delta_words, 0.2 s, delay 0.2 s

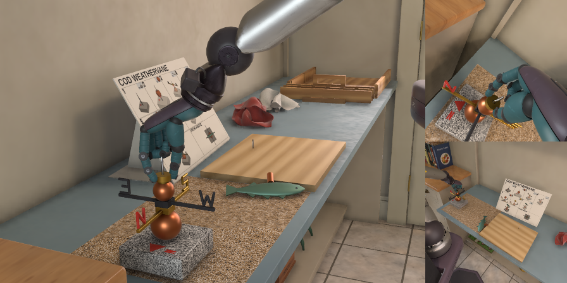R -94 293 820, -3 100 -8, -94 -1 34, 1, tips 2 36 124, 29 60 125, 7 45 69, -10 41 62, -21 40 56. Base. Camera 1257, -1 28 96, 100 3 0

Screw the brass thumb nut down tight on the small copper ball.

R right 0 close 1t517511496i492488494m500500499r500500500l500500500 B500500500
